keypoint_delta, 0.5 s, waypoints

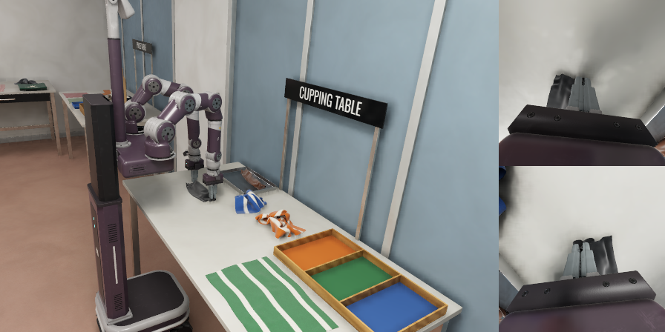R -143 860 1775, 0 100 0, -85 0 -52, 6. L -262 860 1967, 0 100 -1, 85 0 52, 3. Base. Camera 885, 2 36 93, 100 -6 0

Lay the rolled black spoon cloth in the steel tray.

R500500500504500502496500497 L500500500496500497504500502 B504510500
